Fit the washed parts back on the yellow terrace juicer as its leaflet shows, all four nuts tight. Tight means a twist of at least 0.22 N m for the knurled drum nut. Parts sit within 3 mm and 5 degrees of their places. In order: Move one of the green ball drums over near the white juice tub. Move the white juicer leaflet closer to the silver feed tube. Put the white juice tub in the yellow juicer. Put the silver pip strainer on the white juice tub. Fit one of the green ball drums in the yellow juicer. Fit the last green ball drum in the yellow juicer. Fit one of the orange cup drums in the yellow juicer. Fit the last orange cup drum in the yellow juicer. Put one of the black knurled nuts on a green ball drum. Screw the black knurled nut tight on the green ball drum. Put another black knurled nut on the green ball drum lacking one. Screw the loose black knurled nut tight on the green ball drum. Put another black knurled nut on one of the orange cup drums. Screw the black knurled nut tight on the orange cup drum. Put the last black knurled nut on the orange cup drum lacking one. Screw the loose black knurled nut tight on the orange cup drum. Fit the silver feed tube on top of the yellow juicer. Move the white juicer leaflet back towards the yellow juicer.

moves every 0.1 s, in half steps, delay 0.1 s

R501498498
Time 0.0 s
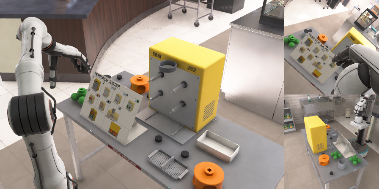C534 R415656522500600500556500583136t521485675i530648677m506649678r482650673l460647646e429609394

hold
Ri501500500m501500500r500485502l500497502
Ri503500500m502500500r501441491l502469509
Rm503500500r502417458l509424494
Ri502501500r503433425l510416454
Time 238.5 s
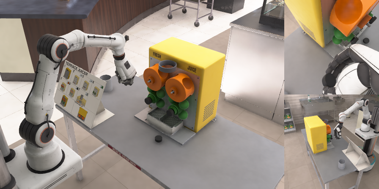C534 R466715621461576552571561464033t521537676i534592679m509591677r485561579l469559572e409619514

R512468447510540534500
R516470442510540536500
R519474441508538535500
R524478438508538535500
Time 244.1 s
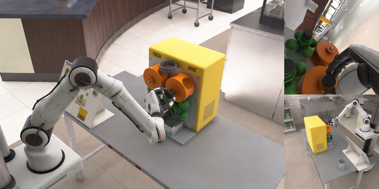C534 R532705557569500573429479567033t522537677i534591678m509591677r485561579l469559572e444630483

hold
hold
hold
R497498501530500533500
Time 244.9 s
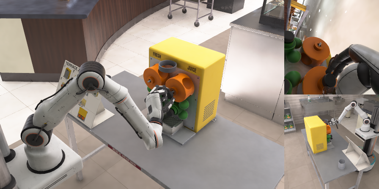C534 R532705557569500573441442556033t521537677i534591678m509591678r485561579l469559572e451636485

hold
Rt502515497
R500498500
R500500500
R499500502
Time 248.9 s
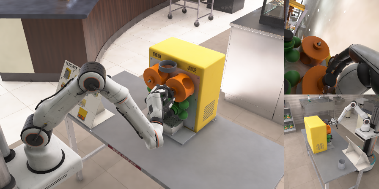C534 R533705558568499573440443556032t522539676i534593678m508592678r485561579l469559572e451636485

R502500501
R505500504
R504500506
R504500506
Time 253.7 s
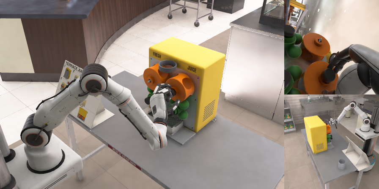C534 R538704556568500573440442556061t521528676i535612678m509608678r486557594l469556584e453638483

R534506466i498490499
R528530472i499488499
R514548486i501487499
R497556501i502490499
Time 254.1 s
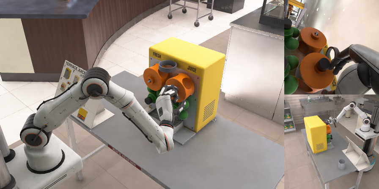C534 R545705549569499573441441555057t521528676i531605678m509606678r486557594l469556584e457643480

R483554515
R475544525i502503501
R469542531i502506501
R463540541i501506501m502504501
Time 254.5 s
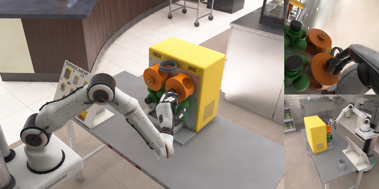C534 R543714550569498572441441555051t521528676i534599677m506600676r486557594l469556584e461648482

R462520548i500505500m502511503
R466492545i499503500m503516505
R475466537m502520506
R489448524m501522506
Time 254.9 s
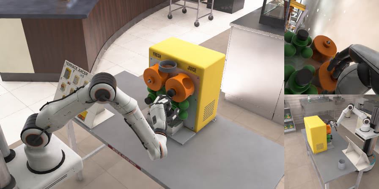C534 R535718558568499573440442555051t521528676i534605678m510595674r486557594l469556584e458645486

R507436503m500517504
R515432484m499505501
R520420476497500497500m499495499
R512422485494500493500m498490498
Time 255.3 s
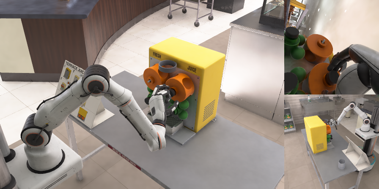C534 R537705558569500573440443556063t521528676i534608678m510616680r486557594l469556584e451637485

R479458515492500493500
R453504544494500493500
R449548549496500494500
R464574533498500495500
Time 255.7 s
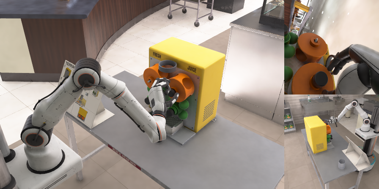C534 R533699562569500572438449559060t518524676i533606678m509607678r486557594l469556584e447632487

R482584514496498494500t507506500
R505560491494498493500t505507500m500499500
R532518467494498493500t501501500
R542474458493500495500t499500500
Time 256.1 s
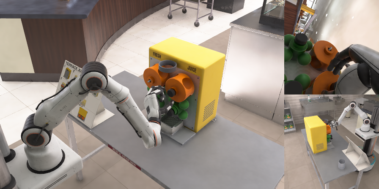C534 R531714563569499573435454561056t523528676i533606678m509606678r486557594l469556584e454640487

R539436459493500495500
R526412471495500496500
R508414490495502496500m499493498
R488434510494502493500m500498499
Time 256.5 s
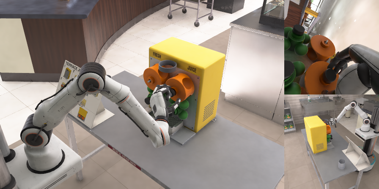C534 R538701557568500573433459562058t521528676i534609678m509606678r486557594l469556584e447633483

R462484532494500493500
R454528540494500493500m500501500
R463566535496500494500
R480568518498500495500
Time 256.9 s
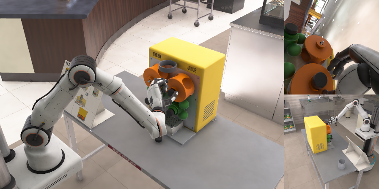C534 R532700563569500573432466565059t517525676i533606678m509605677r486557594l469556584e444630486

R507534492495498496500t509505500
R524490477495498496500t507508500
R519482479t501502500
hold
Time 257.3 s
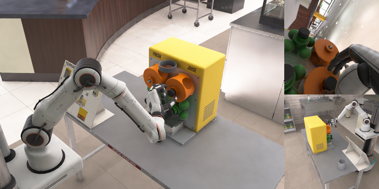C534 R534705561568500573430470565056t522528676i533606678m509606677r486557594l469556584e447632485

Rt499499500
hold
Rt499504500i500496500m500496500
hold
Rt500504500i500496500m500496500
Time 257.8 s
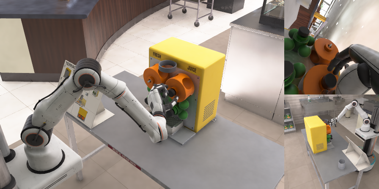C534 R534705561568500573430470565052t521530676i533603678m509604677r486557594l469556584e447632485

Rt500504500i500496500m500496500
Ri500496500m500496500
Rt500503500i500496500m500496500
Rt500504500i500496500m500496500
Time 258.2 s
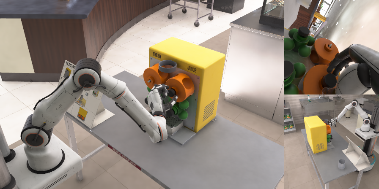C534 R534705561568500573430470565043t521534676i533598678m509598677r486557594l469556584e447632485

Ri500496500m500496500
Rt500499500i500496500m500496500
Ri500496500m500496500
Ri500496500m501500500
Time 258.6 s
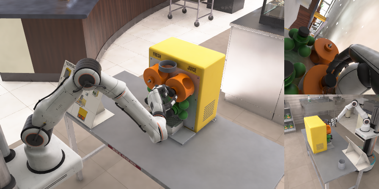C534 R534705561568500573430470565037t521535677i534592678m509593678r486557594l469556584e447632485

Rt500501500i500501500
Rt501510498i500497499m500497499r500500498l501500499
Rt501519496i499492498m499492498r500500496l501500496
Rt501520495i499490497m499490497r500500496
Rt502520495i498490497m500490496r500500496l501501496
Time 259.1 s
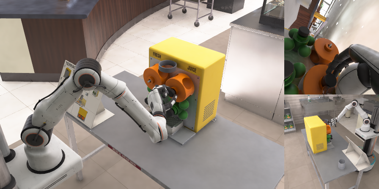C534 R534705561568500573430470565033t521538676i534591678m509592678r486557590l470556581e447633485

Rt502521495i498490497m500490496r500500496l501501497
Rr500500496l501501497
Rt502522494i499490497r500501496l500501497
R498496499503500503500i499489497m499489496r500501496l500501497
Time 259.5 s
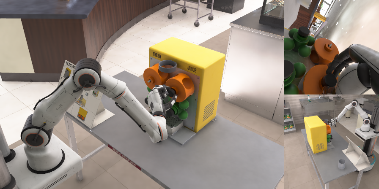C534 R534705561568500573430470565032t521538676i534591677m509592677r486557586l470557577e447632485

R498496499506500507500t502523494r500501496l500501497
R498498499513500511500t502525493i498488497m500488496r499501496l500501497
R498498499519500518500t503527492i498487496m500487495
R498496499524502522500r499502498
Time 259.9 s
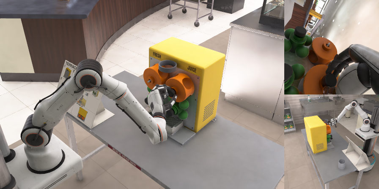C534 R534705561568500573433459562032t519538676i534590678m509592677r486558581l469559573e449634485

R498496499525502525500t506527492m499486495
R498496499526500527500r500502499
R498496499525500525500
R498496499520500516500t508528492l500500499
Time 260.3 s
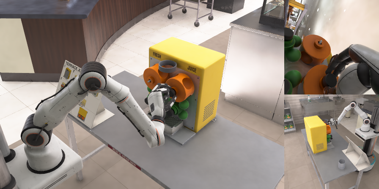C534 R534705561568501573444437553031t517538676i535589677m509593678r486560580l469559573e452638487

R499496497513502511500
R499496497511502511500
R498496499511500511500t511528492
R498498499499500497500
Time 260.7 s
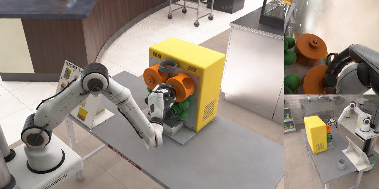C534 R534705561568500573449429548031t517538676i535589677m509593678r486561580l469559572e453639488

hold
R498498499498500499500
hold
hold
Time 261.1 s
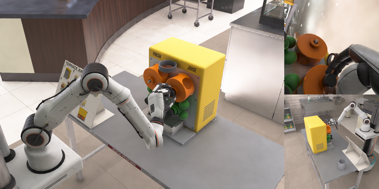C534 R534705561568500573447432550033t518537676i535590677m509593678r486561580l469559572e453639488

Rt508521494i497491497m499489496
Rt503507499i499497499m500496499
Rt500499500i500501500m500501500
Rt500499500m500501500
R498498499t501498500i500502500m500501500
Rt501498500i500502500m500502500
Rt501495500i500507500m500506500r500499502l500499502
Rt502491500i500514500m500511500r500498506
Rt502493500i499511500r500498505l500499506
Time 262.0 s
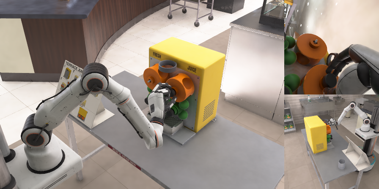C534 R534705561569500573447431550044t518532676i535597678m509599678r486560581l468558573e453639488

Rt502497500r500498510l502496506
Rm500501500r500499507l502498507
Rr500499506l501499506
R493498495r500500503
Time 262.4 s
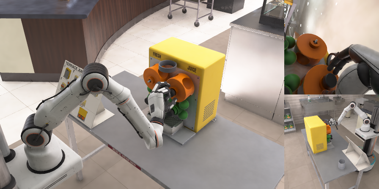C534 R534705561569500573447431550057t521527676i534606678m509606678r486557591l470555581e453639488

R474498479495500496500
R455500461489498489500l501500501
R449502461478496479500
R451506471469492469500
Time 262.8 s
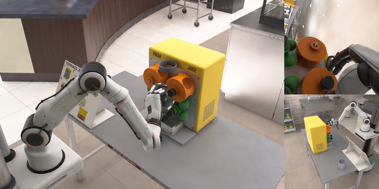C534 R528706555568501573443437554057t521527676i534606678m509606678r486557594l470555584e449634484

R460510480465490463500
R468514483461488461500
R475518486461486461500
R477518487461484463500
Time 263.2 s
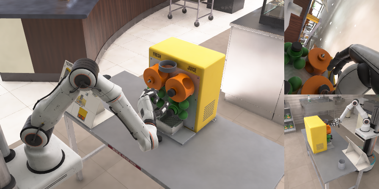C534 R520708552564502577427471561057t521527676i534606678m509606678r486557594l470555584e443629480

R477522487459482463500
R479522488461480463500
R482522486462478466500
R483522487463476469500
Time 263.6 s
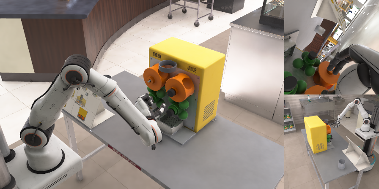C534 R515714549554508584416511553057t521527676i534606678m509606678r486557594l470555584e437624479

R485522490463476469500
R487524491461472468500
R490522492462472470500
R492520493463472473500
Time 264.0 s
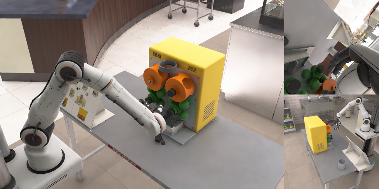C534 R511720547540520589415544528057t521527676i534606678m509606678r486557594l470555584e432621481

R495518496461470472500
R496518499461468472500
R499514502463468473500
R502514501466470472500
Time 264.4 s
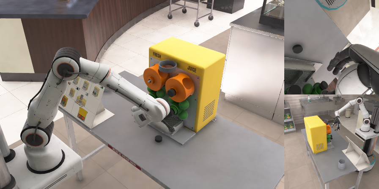C534 R510726546526538589425565494057t521528676i534606678m509606678r486557594l470555584e429620485

R506512502467468470500
R506510502467466470500
R507512503467466468500
R506514500470466467500
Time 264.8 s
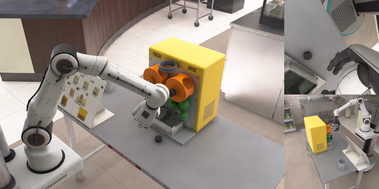C534 R511729546515554583447575460057t521528676i534606678m509606678r486557594l470555584e426618489

R505514498471466470500
R505516493473464470500
R503520493475462471500
R502526490474460473500
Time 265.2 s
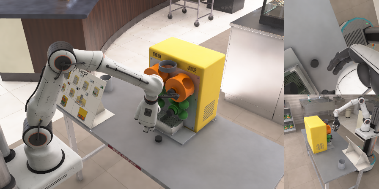C534 R512734545507567573479573435057t521528676i534606678m509606678r486557594l470555584e422617492

R501530487473460475500
R501532487473458477500
R500532489472458478500
R501534492471458480500
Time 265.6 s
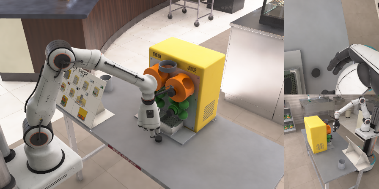C534 R513741542499580560516559421057t521528676i534606678m509606678r486557594l470555584e421617495

R501536496472456483500
R504534500472456485500
R507534505472456485500
R509534510472456485500
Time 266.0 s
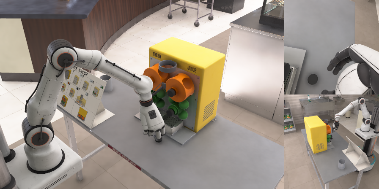C534 R514749540493591541550538422057t521528676i534606678m509606678r486557594l470555584e423619499

R509534516472456485500
R510532523473454485500
R512530530475456486500
R512528535475456486500
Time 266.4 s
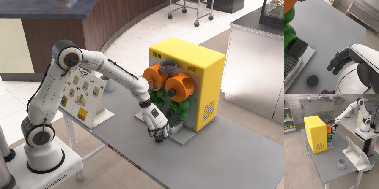C534 R517756544492598519578517439057t521528676i534606678m509606678r486557594l470555584e427623506

R509524533480462486500
R506522530483468489500
R501516524488476491500
R502510518494484493500
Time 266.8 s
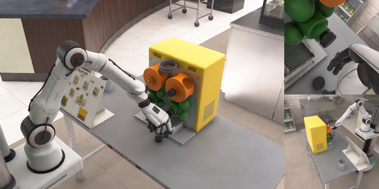C534 R520761550498600502592503462057t521528676i534606678m509606678r486557594l470555584e429626512

R499504508497492497500
hold
hold
hold
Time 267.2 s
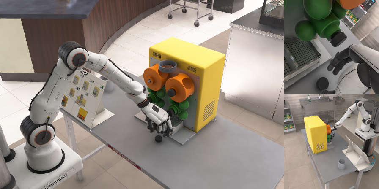C534 R520762552500600500594500467057t521528676i534606678m509606678r486557594l470555584e429626512

hold
hold
R500498496
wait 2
R499500497
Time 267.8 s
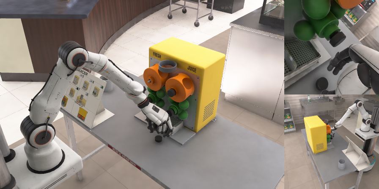C534 R520762552500600500594500467057t521528676i534606678m509606678r486557594l470555584e429626512

hold
R501502498
R504524500
R507548498
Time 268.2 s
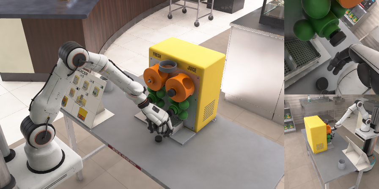C534 R521764552500600500594500467057t521528676i534606678m509606678r486557594l470555584e430628513

R505554498
R501542498
R498522499
hold
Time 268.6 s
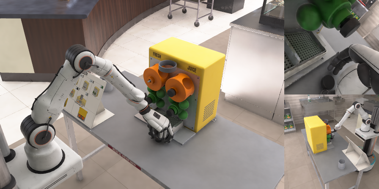C534 R521774551500600500594500466057t521528676i534606678m509606678r486557594l470555584e435632516

R498498499
hold
Rt501502501i500498501m500497500
Rt501504501i500496501m500495500
Rt500505500i500495500m500495500
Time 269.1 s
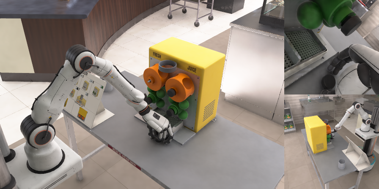C534 R521774551500600500594500467055t521529677i534605678m509604678r486557594l470555584e435632516

Rt500506500i500494500m500495500
Rt500505500i500494500m500495500
Rt500505500i500494500m500495500
Rt500505500i500494500m500495500
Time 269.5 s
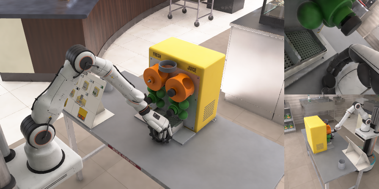C534 R521774551500600500594500467041t522535677i534597678m509597678r486557594l470555584e435632516

Rt500505500i500494500m500495500
Rt500500499i499499500m500495500
Rt500503499i499497499m500499499
Rt501509498i499495499m500498499r500500498l500500499
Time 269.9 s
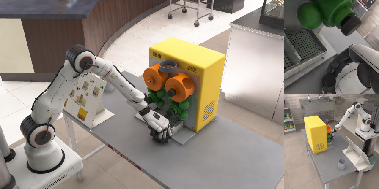C534 R521774551500600500594500466036t521536677i534593679m509592678r486557594l470555584e435632516

Rt501515497i499493498m500496498r500500496l500500496
Rt501516497i499492498m500495498r500500496l501501496
Rm500494498r500500496l501501496
Rr500500496l501501496
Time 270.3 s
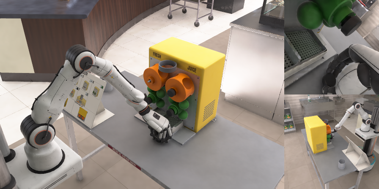C534 R521774551500600500594500467033t521539677i534593678m509593678r486557590l470556580e435632516

Rr500500496
Rr500501496l500501497
R498494499r500501496l500501497
R499468497502504501500
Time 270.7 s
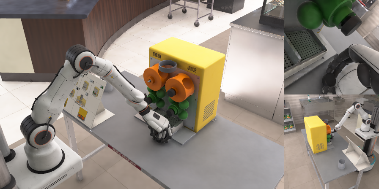C534 R521774551500600500594500467033t521539677i534593678m509593678r486558585l470557576e434632516

R494436493506508502500r499501497l500501497
R480412484516522508500t501515496i499491498r499501497
R465406474527538515500t501516496m500493498r499502498l500501498
R454418474535550520500l500501499
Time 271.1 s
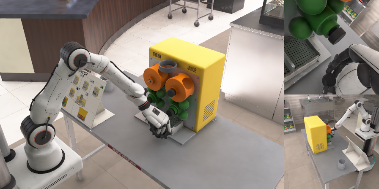C534 R519760550497600508589506456033t521539677i534593678m509593678r486559581l469559573e426623508

R450436481542556525500r500502499
R452450492543558527500
R457456505542556529500
R462462515540554535500
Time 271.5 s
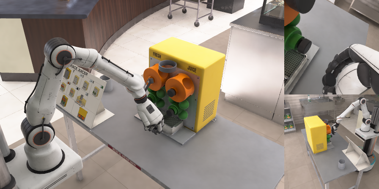C534 R508746549492591540562536430032t521539677i535593679m509593678r486561580l469559572e417616498

R464468521541552539500
R468472526540550541500
R470478527539548543500
R472480523540548547500
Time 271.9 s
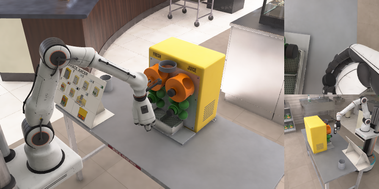C534 R501739555491573568519568430032t521539677i535593679m509593678r486561580l469559572e417616495

R471482521539548549500
R474480518539546549500
R475478516539546549500
R475474514539546549500t502515496m499493497
